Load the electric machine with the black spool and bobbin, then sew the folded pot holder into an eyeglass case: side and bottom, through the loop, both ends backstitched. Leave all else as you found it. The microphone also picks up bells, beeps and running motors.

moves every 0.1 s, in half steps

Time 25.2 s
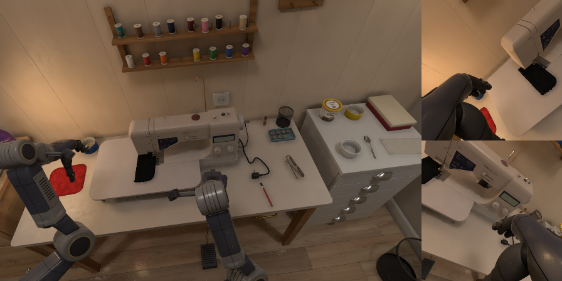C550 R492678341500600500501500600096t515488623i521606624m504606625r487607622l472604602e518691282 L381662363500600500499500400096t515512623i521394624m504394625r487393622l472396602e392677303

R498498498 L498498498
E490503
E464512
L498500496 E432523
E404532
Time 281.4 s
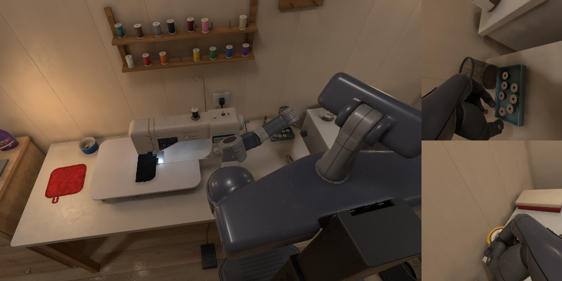C550 R629680456464552577591501542000t522544580i517548625m506544575r490540566l478538559e613719363 L580732459469594516438493422012t515472625i515434626m506456574r490460566l478461560e514679387

hold
hold
hold
hold
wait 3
E512501
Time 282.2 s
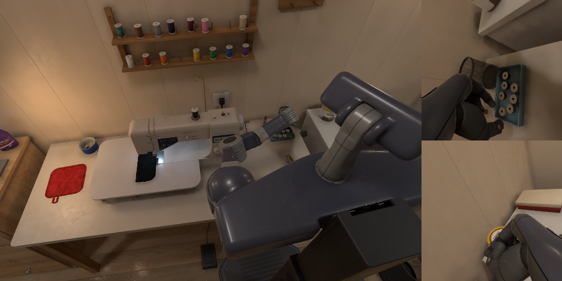C550 R629680456464552577591501542000t522544580i517548625m506544575r490540566l478538559e613719363 L580732459469594516438493422012t515472625i515434626m506456574r490460566l478461560e514679387

E537503
E570506
E602509
E627512
E640513
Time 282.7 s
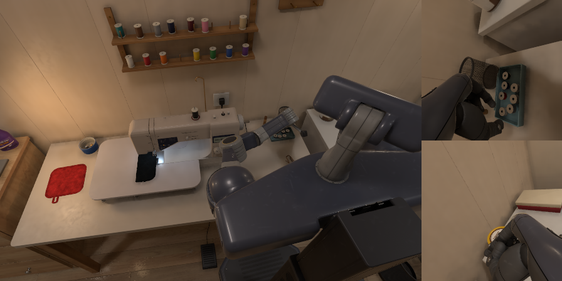C550 R629680456464552577591501542000t522544580i517548625m506544575r490540566l478538559e613719363 L580732459469594516438493422012t515472625i515434626m506456574r490460566l478461560e514679387

E641513
E628512
E604509
E570506
hold
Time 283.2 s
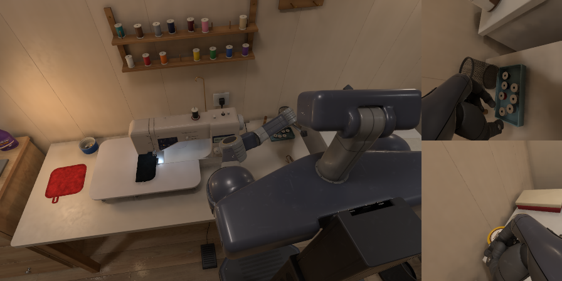C550 R629680456464552577591501542000t522544580i517548625m506544575r490540566l478538559e613719363 L580732459469594516438493422012t515472625i515434626m506456574r490460566l478461560e514679387

hold
hold
hold
hold
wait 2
B497500500
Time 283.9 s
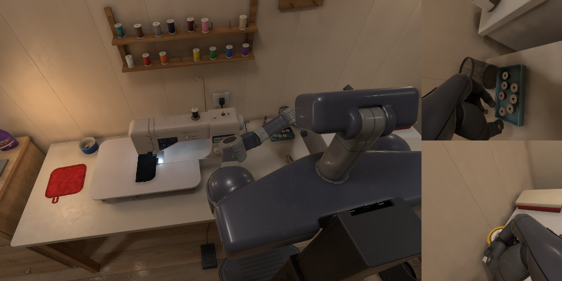C550 R629680456464552577591501542000t522544580i517548625m506544575r490540566l478538559e613719363 L580732459469594516438493422012t515472625i515434626m506456574r490460566l478461560e514679387

B487501499
B473501498
B459502498
B449502497
B443502496
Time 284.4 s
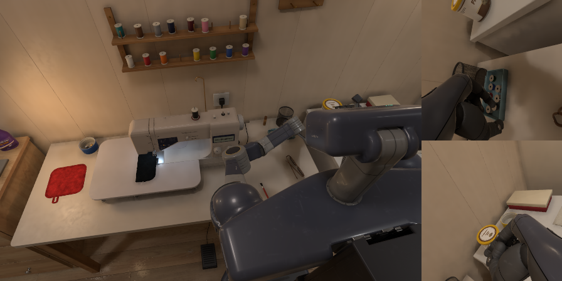C550 R633680439464552577591501542000t522544580i517548625m506544575r490540566l478538559e616719346 L584732443469594516437493422012t515472625i515434626m506456574r490460566l478461560e517680371

B441503496
B443503497
B448502497
B457502498
B468502498
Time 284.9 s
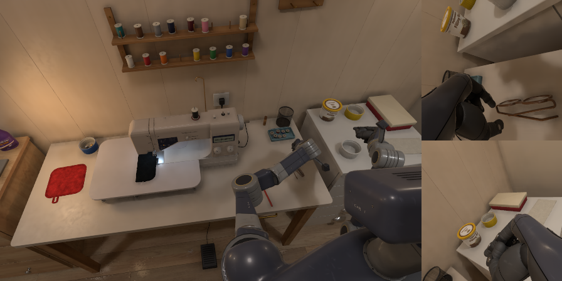C550 R640679409465552578591501541000t522544580i517548625m506544575r490540566l478538559e622719317 L591731413469594517436493423012t515472625i515434626m506456574r490460566l478461560e524679343

B481501499
B493501499
B496505499
B491513498
B483521497
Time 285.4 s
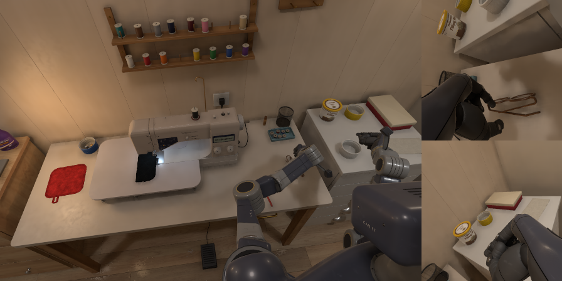C550 R640681404465553577592501540000t522544581i517548625m506544575r490540566l478538559e621719309 L591733407469594516436492423012t515472625i515434626m506456574r490460566l478461560e523679336

B477529495
B472535494
B467541494
B464545493
B462549492
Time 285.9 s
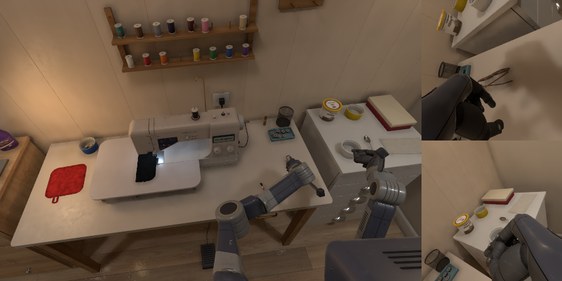C550 R626680380467552579592501538000t522544580i517548625m506544575r490540566l478538559e605719288 L577732386470594517434493425012t515472625i515434626m506456574r490460566l478461560e507680317

B460551492
B459552492
B459552492
B460551492
B462549492
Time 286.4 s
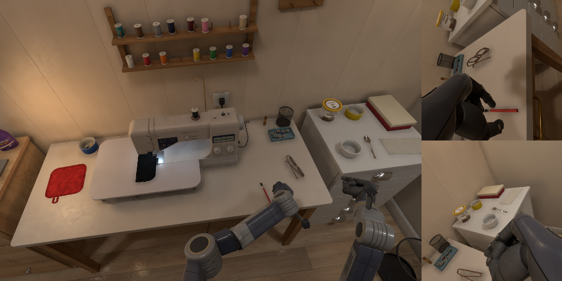C550 R606680351470552580594501535000t522544581i517548625m506544575r490540566l478538559e583719260 L557732357470594519432493427012t515472625i515434626m506456574r490460566l478461560e486679291

B464545493
B468540494
B472535495
B477529495
B483522496
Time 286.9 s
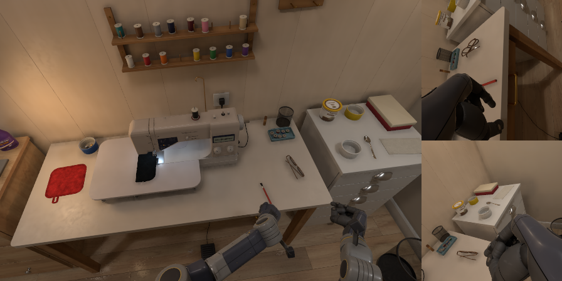C550 R590679329472552580594501533000t522544580i517548625m506544575r490540566l478538559e565719239 L542732337471594519430493429012t515472625i515434626m506456574r490460566l478461560e469679272

B489514498
hold
hold
hold
hold
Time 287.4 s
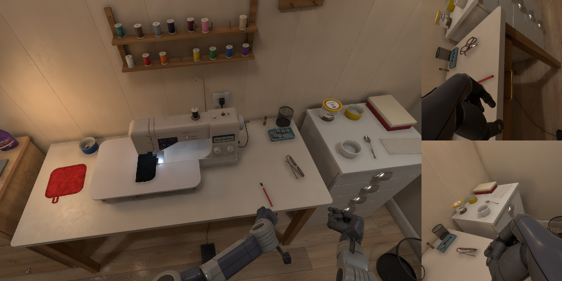C550 R588680326472552580595501533000t522544580i517548625m506544575r490540566l478538559e562719235 L540732334471594519430493429012t515472625i515434626m506456574r490460566l478461560e466679269

hold
hold
hold
hold
hold
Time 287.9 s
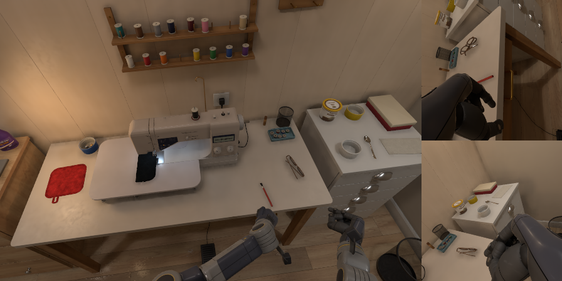C550 R588680326472552580595501533000t522544580i517548625m506544575r490540566l478538559e562719235 L540732334471594519430493429012t515472625i515434626m506456574r490460566l478461560e466679269

hold
hold
Rt499500506i499509502m500500502
Rt496490528i498535504m499508519r499501511l500500504
Rt496464541i497561495m498538538r497518537l499503523
Rt496435527i503569482m496569533r496561546l495532544
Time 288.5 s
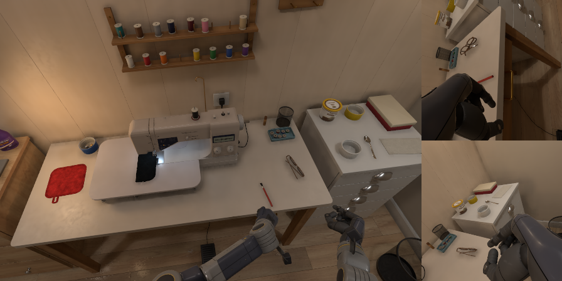C550 R588680326472552580595501533003t519540600i515569629m506547588r490540574l478538563e562719235 L540732334471594519430493429012t515472625i515434626m506456574r490460566l478461560e466679269

Rt495433500i506547481m496573512r497579527l491573529
Rt499455485i506521486m502544497r500569499l493578500
Rt499481487i503508492m502522492l496549482
Rt500494494r501514493l501516488
Rt500498498l501506494
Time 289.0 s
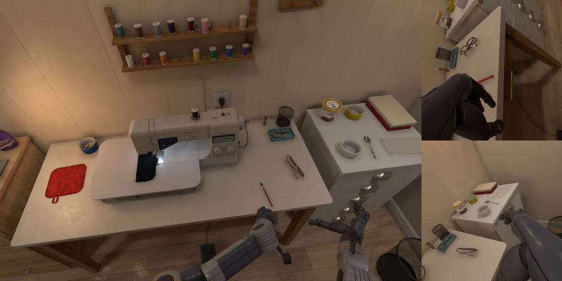C550 R588680326472552580595501533096t515465608i521628608m504628609r487628606l469620589e562719235 L540732334471594519430493429012t515472625i515434626m506456574r490460566l478461560e466679269

Rt500502502i500498502m500498502r500498502l502500500
R494504498t500505504i500496504m500495504r500494505l502497504 L488488492500498500500
R488512500500502500500t500505504i500496504m500495504 L475474487500494500500
R484516501t500504504i500496504m500496504r500495504 L467468487500492500500
R484518503502502500500i500495504m500496504 L467468487500492500500
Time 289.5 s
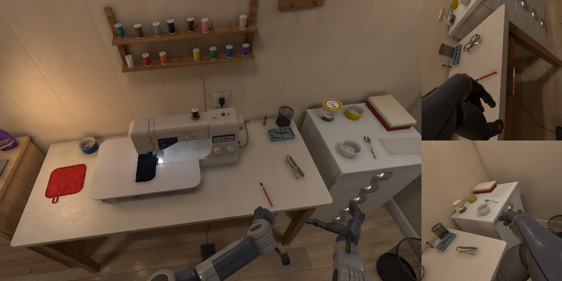C550 R586682326472552581595501532096t515469612i521625611m504625613r487624610l472618592e561720233 L535727332470594518433493426012t515472625i515434626m506456574r490460566l478461560e462680270

R486520503502504500500t500502502 L465466485500492500500
R484520503t500500499i500498501m500499500 L463464485500492500500
R484520503500502500500t500508504i500494503m500497501 L461462486500492500500
R482524503500504500500t500501500i500499500m500499500 L459462486500492502500
R480524503502504500500t500506503i500497501m500497501 L453460486500490502500
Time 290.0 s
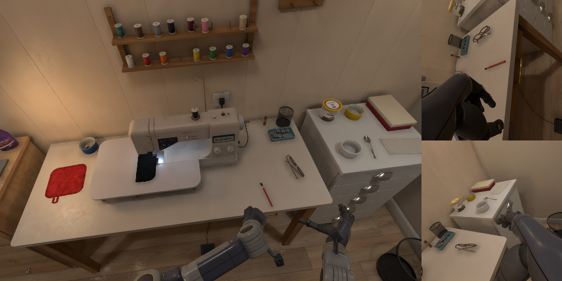C550 R583688328474552582596501529096t515474615i521618616m504621615r487622612l472617592e559721226 L527719329469594517438494422012t515472625i515434626m506456574r490460566l478461560e453680270

R482526503502504500500t500512506i500494503m500496502 L449460486498488500500e464490503
R480528503500504500500t501516507i500491504m500495502 L447458484498488500500
R478528503500504500500t500493496i500505498m500503499 L447456482500488500500
R476532505502504500500 L445454482500488500500
R476534505502504500500 L439454482500488502500
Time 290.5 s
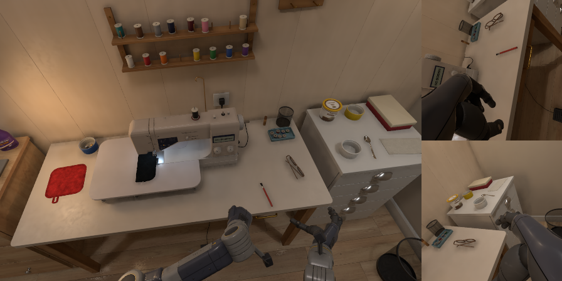C550 R577697329478551583597500525096t515476616i521619615m504620616r487622612l472617592e558721219 L511706324468594513448494415012t515472625i515434626m506456574r490460566l478461560e443679270

R474534505502504500500 L437454484500486502500
R474534505500504500500 L435454487498486500500e462486500
R474534507500504500500 L433456487498486500500
R474534507502506500500 L431458485500486502500
R474534505 L431458487500488502500
